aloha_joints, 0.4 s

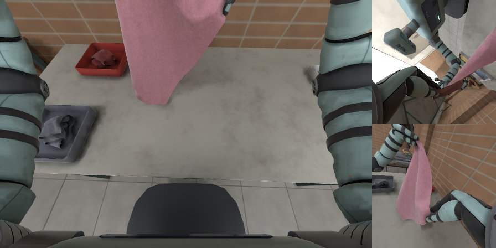R joints 88 40 -12 92 129 -126 77, 528 -78 332, -25 34 -91, 78 63 2, 0, tips 12 32 106, 17 43 106, 5 42 107. L joints 84 43 1 83 156 -106 -77, 526 114 447, 49 -85 -18, 87 50 0, 0, tips 9 -38 105, 18 -40 105, 1 -41 106. Torso joints 158. Base. Head 0 49. Camera 192 0 449, 46 0 -89, 0 -100 0
[1.471, 0.757, 0.016, 1.457, 2.727, -1.847, -1.340, 0.00, 0.009, -0.038, 0.105, 0.018, -0.040, 0.105, 0.001, -0.041, 0.106, 1.529, 0.697, -0.210, 1.612, 2.250, -2.207, 1.339, 0.00, 0.012, 0.032, 0.106, 0.017, 0.043, 0.106, 0.005, 0.042, 0.107, 0.158, 0.000, 0.000, 0.000, 0.000, 0.849]

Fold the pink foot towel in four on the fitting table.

[1.421, 0.788, 0.047, 1.468, 2.662, -1.823, -1.352, 0.00, 0.015, -0.060, 0.096, 0.016, -0.026, 0.099, 0.004, -0.033, 0.102, 1.675, 0.711, -0.325, 1.577, 2.125, -2.249, 1.417, 0.00, 0.015, 0.060, 0.096, 0.016, 0.027, 0.099, 0.004, 0.032, 0.102, 0.158, 0.000, 0.000, 0.000, 0.000, 0.849]
